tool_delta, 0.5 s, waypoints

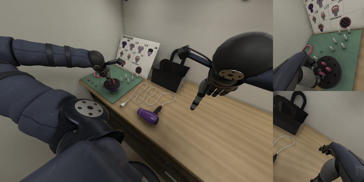R 241 261 227, 0 100 0, 76 0 65, 96, tips 15 -12 123, 21 106 124, 4 106 125, -13 107 122, -28 104 102. L -178 371 474, 0 100 0, 18 0 -98, 0, tips 15 -36 124, 17 -56 125, 7 -45 62, -10 -43 56, -22 -42 50. Base. Head 49 44. Camera 496, 0 70 72, 100 0 0

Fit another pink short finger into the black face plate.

R500500500 L500500505t502490497i501509497m500500500r500500500l500500500 B500500500
